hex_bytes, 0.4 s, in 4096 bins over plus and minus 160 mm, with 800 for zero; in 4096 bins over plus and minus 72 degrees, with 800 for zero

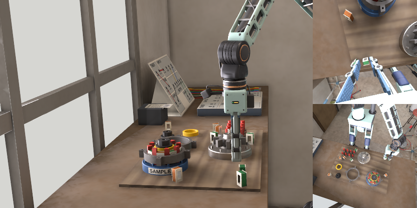R 202 404 1231, 0 100 0, 14 0 99, 34. Base. Camera 495, -1 20 98, 100 6 0

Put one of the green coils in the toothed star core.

7FD7FE8DF800800800C02800800800
